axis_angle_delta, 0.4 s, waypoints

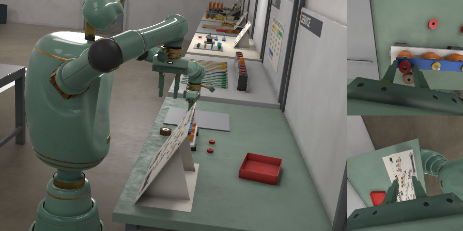R 384 -237 378, 0 0 -100, -100 4 0, 36. L 452 464 108, 0 0 -100, -18 -98 0, 40. Base. Camera 490 -1731 769, -5 95 -30, 99 8 9

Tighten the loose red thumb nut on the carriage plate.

right position: 0.0 0.0 0.0
left position: 0.0 0.0 0.0; rotation: 0.00 0.00 1.00 54.7
base: 0.0 0.0 0.0
